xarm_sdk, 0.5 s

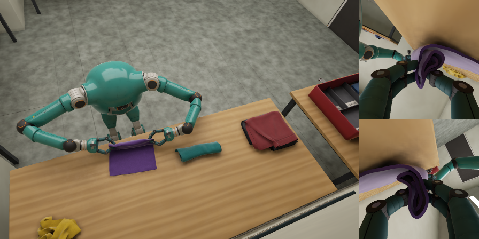R 418 -116 860, 16 94 -29, -88 27 40, 5, tips 0 -13 144, 12 9 145, -12 9 145. L 456 114 860, -16 -94 -29, 92 -4 -39, 4, tips 0 14 144, 12 -7 145, -12 -8 145. Base. Camera 1116 -74 2130, -48 27 -83, 37 92 8
right.set_servo_cartesian([418.0, -115.6, 859.8, 126.2, 60.4, -157.2])
right.set_gripper_position(35)
right.move_thumb(0.0, -12.9, 144.1)
right.move_index(11.5, 9.3, 145.2)
right.move_middle(-11.5, 9.4, 145.3)
left.set_servo_cartesian([455.6, 113.8, 859.9, -126.8, 60.6, 137.0])
left.set_gripper_position(28)
left.move_thumb(0.0, 13.7, 143.9)
left.move_index(11.5, -7.3, 144.6)
left.move_middle(-11.5, -7.7, 144.7)
base.move(0.0, 0.0, 0.0)

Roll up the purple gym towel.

right.set_servo_cartesian([420.9, -116.5, 859.6, 113.3, 42.3, -173.6])
right.set_gripper_position(0)
right.move_thumb(0.0, 12.2, 129.8)
right.move_index(11.5, -9.6, 136.0)
right.move_middle(-11.5, -10.0, 136.0)
left.set_servo_cartesian([458.0, 113.5, 859.0, -113.4, 42.8, 153.8])
left.set_gripper_position(0)
left.move_thumb(0.0, -10.6, 130.4)
left.move_index(11.5, 10.2, 135.5)
left.move_middle(-11.5, 10.7, 135.2)
